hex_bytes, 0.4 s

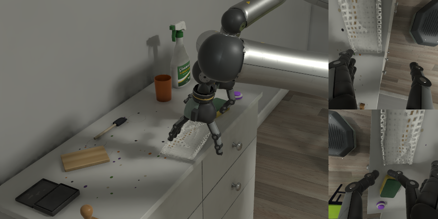R 140 701 1379, -13 99 8, -94 -15 32, 18, tips 0 -19 145, 23 102 129, 0 17 146, -23 100 132. L 58 702 1166, -13 99 8, 86 15 -48, 126, tips 0 74 145, 23 -74 146, 0 -74 147, -23 -74 146. Camera 776, -2 45 89, 100 5 0

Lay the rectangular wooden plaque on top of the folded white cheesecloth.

7A87E1785800800800A4D80074A7FF8008008008008AE8068008008007E569C7AF9B29667AB1168007A680780086C80680086180A800867804
